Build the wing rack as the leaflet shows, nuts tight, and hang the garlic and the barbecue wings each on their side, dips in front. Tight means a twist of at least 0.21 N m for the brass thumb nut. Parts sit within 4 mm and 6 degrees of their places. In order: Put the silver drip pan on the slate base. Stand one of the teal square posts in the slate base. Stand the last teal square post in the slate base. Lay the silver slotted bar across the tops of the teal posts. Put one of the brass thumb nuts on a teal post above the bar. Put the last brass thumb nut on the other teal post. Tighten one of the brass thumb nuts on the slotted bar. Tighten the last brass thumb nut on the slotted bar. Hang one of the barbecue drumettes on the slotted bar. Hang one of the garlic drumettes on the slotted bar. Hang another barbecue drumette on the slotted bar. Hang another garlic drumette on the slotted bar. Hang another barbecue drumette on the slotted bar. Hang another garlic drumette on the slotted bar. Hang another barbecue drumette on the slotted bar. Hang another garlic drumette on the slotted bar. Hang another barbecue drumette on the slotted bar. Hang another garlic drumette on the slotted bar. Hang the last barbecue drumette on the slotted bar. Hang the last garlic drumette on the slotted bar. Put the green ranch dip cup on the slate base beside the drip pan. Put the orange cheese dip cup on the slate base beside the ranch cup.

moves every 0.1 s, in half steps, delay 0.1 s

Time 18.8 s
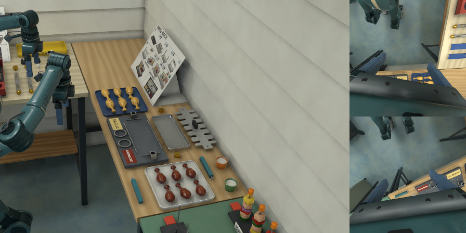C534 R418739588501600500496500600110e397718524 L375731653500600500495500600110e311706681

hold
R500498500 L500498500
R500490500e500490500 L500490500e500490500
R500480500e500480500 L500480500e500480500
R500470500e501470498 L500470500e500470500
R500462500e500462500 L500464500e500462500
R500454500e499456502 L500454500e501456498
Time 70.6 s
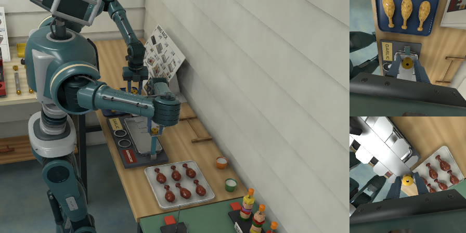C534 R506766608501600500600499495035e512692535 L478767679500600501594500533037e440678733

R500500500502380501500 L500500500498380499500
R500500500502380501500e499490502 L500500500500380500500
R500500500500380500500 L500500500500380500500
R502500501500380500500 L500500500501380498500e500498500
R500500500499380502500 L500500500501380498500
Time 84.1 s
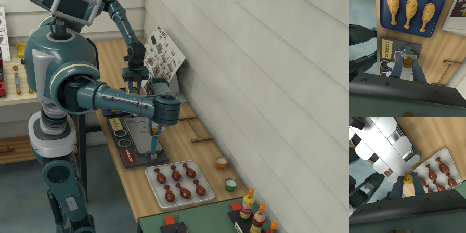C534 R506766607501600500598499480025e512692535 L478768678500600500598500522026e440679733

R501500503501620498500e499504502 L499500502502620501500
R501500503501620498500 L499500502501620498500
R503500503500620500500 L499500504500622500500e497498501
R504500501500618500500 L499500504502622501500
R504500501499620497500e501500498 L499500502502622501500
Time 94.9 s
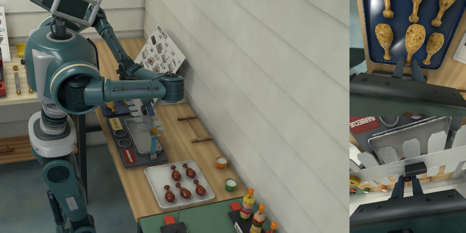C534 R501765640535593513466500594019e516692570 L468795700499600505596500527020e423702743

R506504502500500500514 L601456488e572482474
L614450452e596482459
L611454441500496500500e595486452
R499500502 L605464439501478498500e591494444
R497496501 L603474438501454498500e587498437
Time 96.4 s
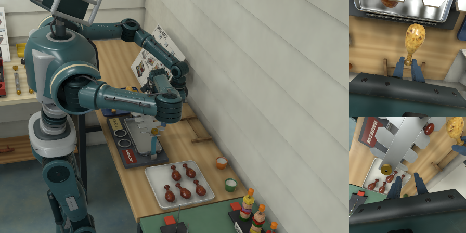C534 R518760614520598505542487590033e513693537 L524778661500600500471500596020e468700706

R533606441501586517500 L453502484e490486518
R528608450499584516500e492548491 Le497492508
R520598460495574513500e497542503
R515580474495560509500e499532508
R507548485497536503500
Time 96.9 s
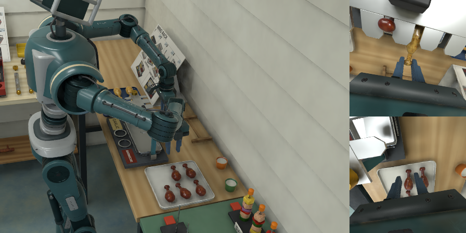C534 R526786599503600496593498536033e510706532 L514777657500600500465500594020e466698710

hold
hold
hold
hold
R501522496 L482488492500498500500
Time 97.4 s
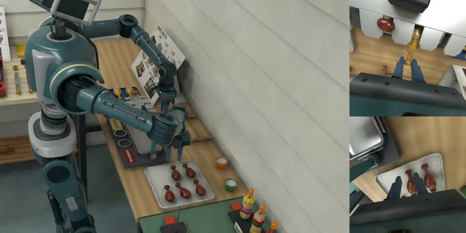C534 R527792597501600494598500520033e510708532 L513777657500600500466500594020e466698710

R502542494 L465474486
R502552494 L465462486
R503546497502500501484 L474456489503500499500
R501532498 L474458489506500489500
R501514498 L472468488507500479500e490460509
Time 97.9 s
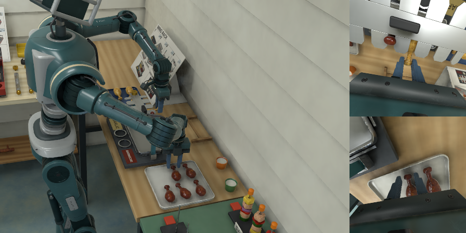C534 R528801596501600495598500520028e510713534 L507770654501600501465499594020e464694712

L467482487509500473500
L467492487512500472500
L465500486511500474500
R500498500 L468502489510500478500
R500472500 L479500493505500487500
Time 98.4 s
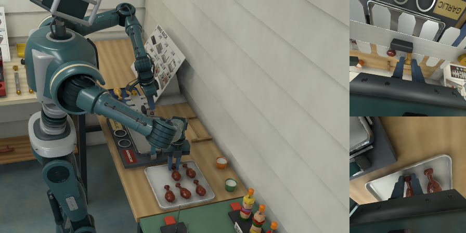C534 R528803596501600495598500520020e509714534 L498766651523597510465499594020e463686712

R509444503500506500500 L492500497
R547446518501532498500 L504504501
R581468536499560497500 L511508504
R582476564499578497500 L513508505
R559470588501586496500 L508504503500500500515
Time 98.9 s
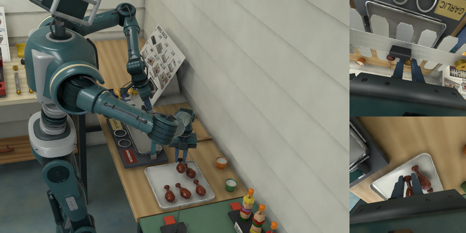C534 R537793599501600495600499498020e511711537 L497767651529595512465499594020e464686712

R521460604501588496500e519490587
R490454611501588496500
R472452613503588497500 L498498499
R462454605503586497500 L498494499
R446458583503572497500 L494480498
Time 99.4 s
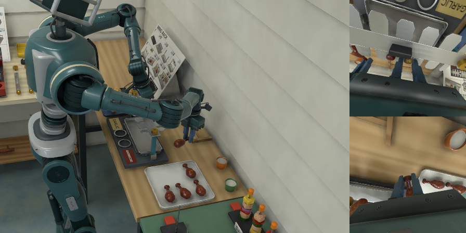C534 R542784623499600497574499433020e516709559 L498767651529595512465499594024e464687712

R433468555503552497500 L491464497502504501500
R425482515503528499500 L490440499506516506500
R432494489500510500500 L490418503511528512500e484442503
R459500484 L484398516515540518500e471430511
L471392530516548522500e459434522
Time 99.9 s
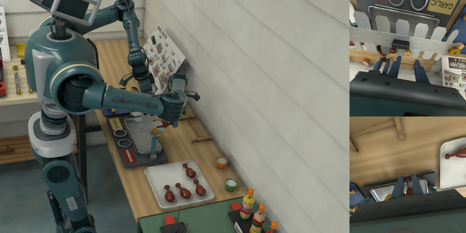C534 R524776637501600500534500406020e516707563 L496755651526596512475494597035e462679713

R498500499 L446430558515552524500
L428482581515552524500
L422534592515552524500
R500500500 L426568587513552523500
L430590575511552525500e453546552
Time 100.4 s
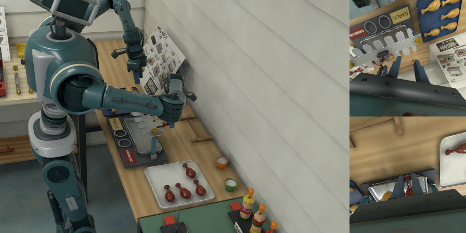C534 R522776636500600500535500406020e516707563 L482742667514598516523481595035e447672726

L433600566510550527500e463546540
L438606557508550526500e473552531
L443612550506552525500e482556523
L448616541506552527500e499556510
L453616533504550527500e502566507
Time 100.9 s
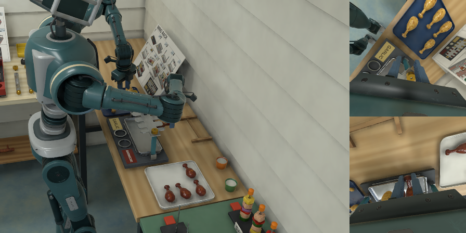C534 R522776636500600500535500406020e516707562 L465769683500598520568485572035e438686736

Re500500500 L460604524500544523500e496576505
L468586519500536519500e487576506
L482550511501522511500e490548503
L493518502
hold
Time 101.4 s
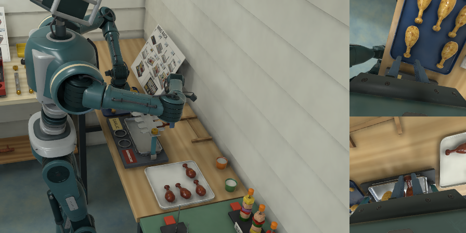C534 R522776636500600500535500406020e516707563 L455793689489597523590500543035e437703737

hold
hold
R480490491502502501500 L498520506
R462478483502504501500 L495540509e491530501
R463464483 L492548510e485544501
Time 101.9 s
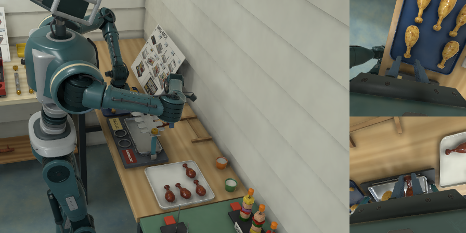C534 R521776636500600500534500406020e516707562 L455795690489597523590500543035e437704737

R472456488501502498500 L493544508500500500483e485540501
R474458489503500491500 L496530507e492522499
R470466488506500481500 L499514502
R467482487509500473500 L500504500
R464494488510500472500
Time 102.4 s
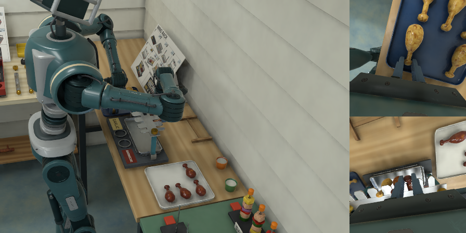C534 R512766632508600504533501406020e516702556 L453804691489597523590500543020e434711737

R464500488509498473500
R468500489508498477500 L500498500
R479500493505500487500 L500472500
L501438504
R504504501 L505408516
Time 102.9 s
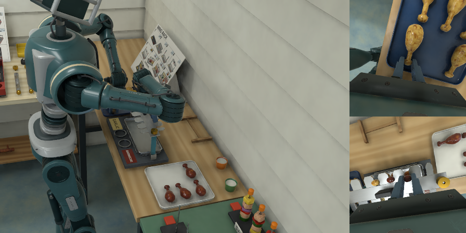C534 R504765629529595512533501406020e516701554 L453802691489597523590500543020e434710738

R511508504 L514398532500498500500
R511508504 L542406538501492498500e474440514
R506504502500500500514 L574422538501482498500e497448501
L601444532502464494500
L614460524501448492500
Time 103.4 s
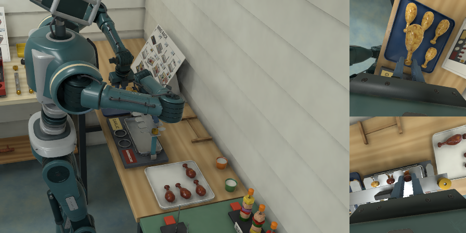C534 R506766630529595512533501406025e516702554 L462778699489597523587499549020e427696742

R501502498 L619470515501442490500
R499498497 L621472505499442489500
R495484496 L621472493499442489500e572492457
R496468492500504500500 L620468482498442487500
R518464479501520504500 L617462468496442486500
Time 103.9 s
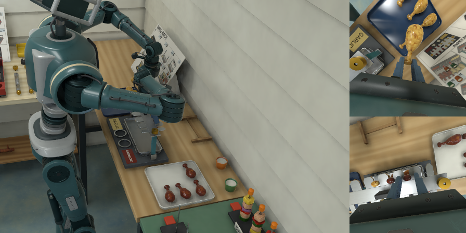C534 R505765630529595511533501406034e516701554 L493770702486598517552493585020e442694734

R546468463501542509500 L610462457496442486500
R571478446501560511500 L605470441496442486500
R585486436501572511500e489492446 L593486424494442485500e561506432
R588510435501576511500e490500456 L557524412493442485500e545518448
R582540439499578508500e491514471 L518556409493446485500e524526474
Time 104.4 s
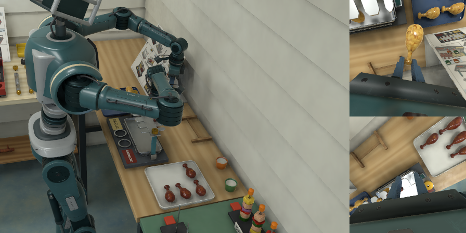C534 R518758619524597501493503400034e514698543 L522762689492599507500493600020e460694718

R564572448496578505500 L475564420494456487500e501526498
R550592458496578501500 L447552433494468492500e489518515
R539604467494576498500 L431530453496484494500
R532604473492574497500 L434510469
R524592479493566496500 L458498486500500500500
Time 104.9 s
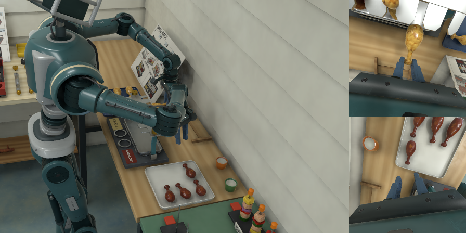C534 R535777606515598485429500430034e513707541 L515774669500600500466500594020e461699717

R517576482493552496500 L483500494
R510544489497530497500
R503514497499510497500
hold
hold
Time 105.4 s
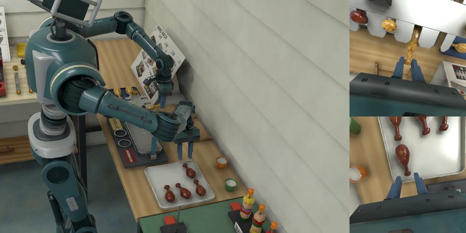C534 R539792602509597476407500462034e513716547 L510774667500600500466500594020e459699719

hold
hold
R503522499e499502508 L479488493
R505542498 L461474485
R504550495 L456464485503500497500
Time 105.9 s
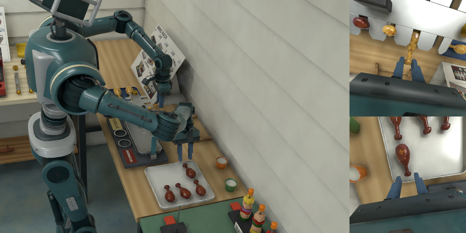C534 R540795602510597476408500461034e513716547 L507772666500600500466500594020e459698720

R503544492500500500484 L462464487504500493500
R503528492 L463474485505500485500
R501512496 L461488485507500479500
L459496484508500477500
L463500485506500481500
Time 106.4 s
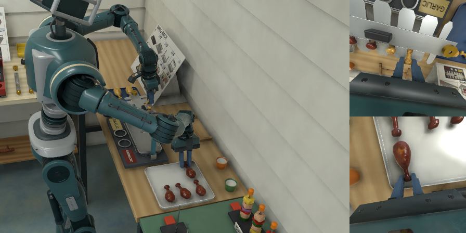C534 R541802601510597476408500461020e512719549 L497766663513599505466500594020e455692723

L475500492
R498498499 L492502497
R498470499 L506506502
R500440500500494500500 L513510505
R504434506501460498500 L509508503
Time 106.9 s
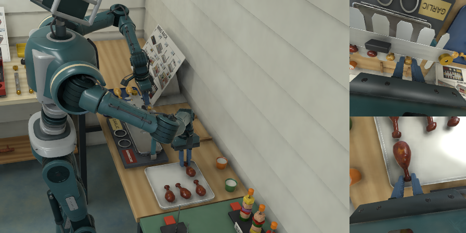C534 R540798601510597476408500461020e512719548 L493767661519598507466500594020e455692724

R505448510501424496500 L504506501501500498514
R506458513502402494500
R506462515500394494500e498460463
R507464517498390493500 L500500500
R505464516498390495500 L498496499
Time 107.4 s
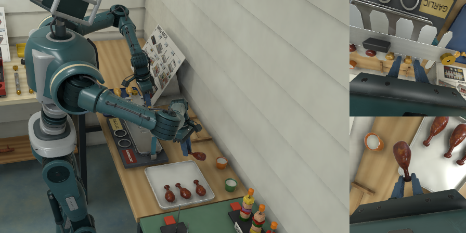C534 R542786604528596491461503408020e512709540 L494768662520598507466500594034e455693724

R501464517496390494500 L496480499e498482499
R501464517496390492500e488470462 L493466502501502503500
R498466518494390492500e489464469 L488460530504522506500
R499466521494390492500 L483462564508544509500
R497468522492390491500 L474466595510564514500
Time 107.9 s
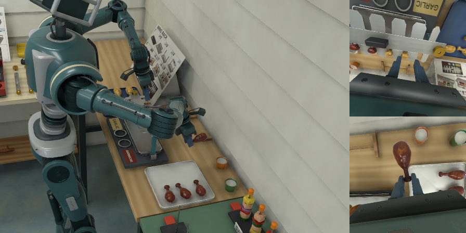C534 R542777608531594516548499412020e510700530 L493762664518598508472498596034e453688726

R496468524491390490500 L469468610511574517500
R494470523489390488500 L468490614509580516500
R495474528489390488500 L469522610509582516500
R494482530489390490500e513486530 L475566591507582517500e444524527
R495490532487390489500 L484598566507582517500
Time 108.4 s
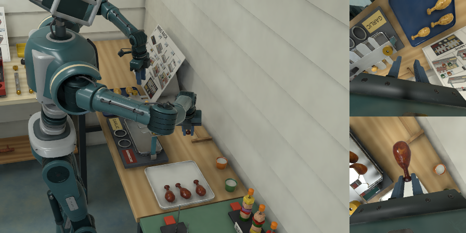C534 R540769615513594531599485503020e509696529 L484759693509599506544491589034e429687741

R495496532485390489500 L490616537505582516500
R495502532483392488500 L492622516504580514500
R495504532484392486500 L496610505502572511500e537540485
R496508530484392486500 L497590501501560511500e535530484
R497514527481392487500 L500552500498534506500
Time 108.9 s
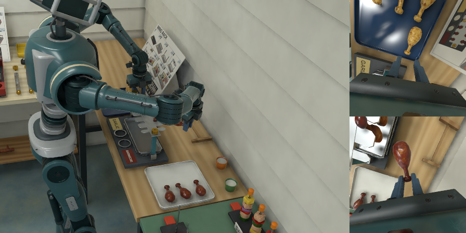C534 R539768623497598520549484586020e514696543 L482789700499600505592498540034e431697740

R496518524479394487500 L500518500499512502500
R482518517481406487500
R462516506485424489500e503494535
R444510491492456493500e500488500
R437502481497484497500e498486480
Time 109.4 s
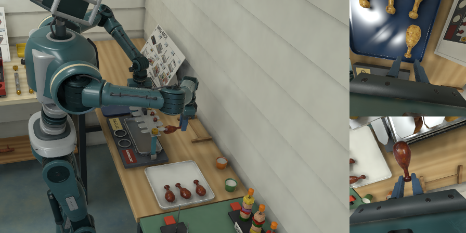C534 R534773628500600501469499595020e517696557 L482793701498600505595500530034e434700739

R455500483
hold
hold
hold
R500498500499500502500
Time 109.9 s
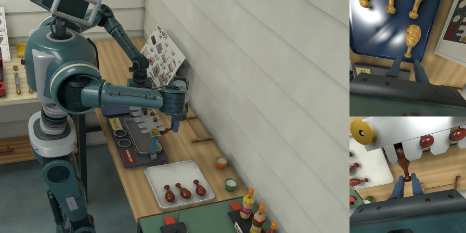C534 R526773625500600500466500594020e516694554 L482793701498600505595500530034e434700739

hold
hold
hold
R481486494500498500500 L500522500
R461472489 L499542502
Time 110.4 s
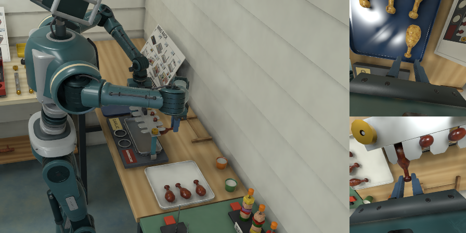C534 R526773625500600500466500594020e516694554 L482793701498600505595500530034e434700739

R456462485501498496500 L497552503
R461462485503500491500 L498548506499500497484
R463474485506500483497 L499532504
R460488486507500479500 L500512500500500500500
R458496486507500479500
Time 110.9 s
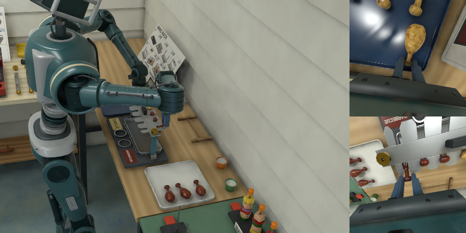C534 R515765621509600503465500594020e515689548 L482804701499600505595500530020e435706738

R462500487508502484500
R475500492505502491500 L500502500
R491502497501500498500 L500496500
R506506502 L500468500
R513512505 L505436498500494500500
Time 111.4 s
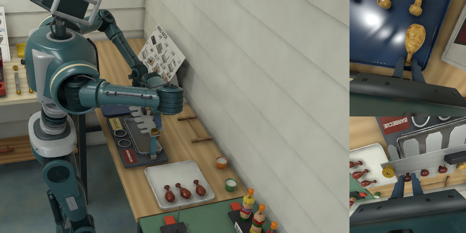C534 R509765619519598508466500594019e514688545 L482803701498600505595500530020e435706738

R511508504 L524418485501460498500e504464501
R504504501500500500515 L543418472501422498500e525466489
L557420464499400497500e536470483
L563426462499392496500e539476477
R500498500 L571442459499390496500e548486470
